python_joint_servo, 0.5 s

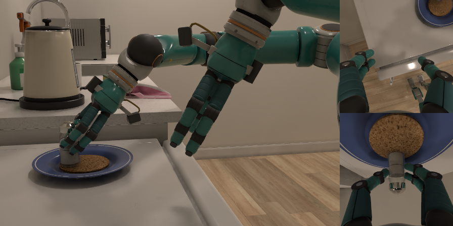R joints 109 40 -70 71 -125 64 143, 757 -51 60, 67 10 -74, -15 99 0, 31, tips 0 -24 145, 12 25 146, -12 23 146. L joints 107 75 -57 113 -98 84 -47, 567 189 136, 44 -10 -89, -34 -94 -6, 95, tips 0 57 145, 12 -55 146, -12 -56 147. Torso joints 382. Camera 695 717 286, -18 -96 -22, -98 18 0
right.servo_j([1.902, 0.705, -1.219, 1.246, -2.183, 1.114, 2.499])
right.gripper.move(0.031)
right.move_thumb(0.000, -0.024, 0.145)
right.move_index(0.012, 0.025, 0.146)
right.move_middle(-0.012, 0.023, 0.146)
left.servo_j([1.862, 1.312, -1.000, 1.967, -1.711, 1.462, -0.827])
left.gripper.move(0.095)
left.move_thumb(0.000, 0.057, 0.145)
left.move_index(0.012, -0.055, 0.146)
left.move_middle(-0.012, -0.056, 0.147)
torso.move(0.382)

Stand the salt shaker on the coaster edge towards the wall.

right.gripper.move(0.048)
right.move_thumb(0.000, -0.036, 0.146)
right.move_index(0.012, 0.036, 0.147)
right.move_middle(-0.012, 0.035, 0.146)
left.move_thumb(0.000, 0.057, 0.146)
left.move_index(0.012, -0.056, 0.146)
